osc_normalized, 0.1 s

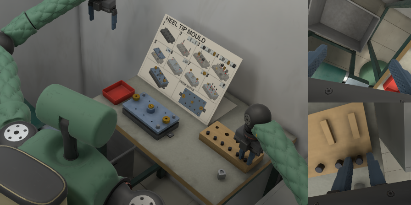R 558 -371 49, 0 0 -100, -25 -97 0, 27. L 797 452 190, 0 0 -100, 0 -100 0, 110. Camera -594 -631 1283, 65 37 -66, 54 -84 6

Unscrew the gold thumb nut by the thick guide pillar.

[0.001, 0.002, 0.022, 0.000, 0.000, 0.000, 0.52, 0.000, 0.000, 0.000, 0.000, 0.000, 0.000, -1.00]
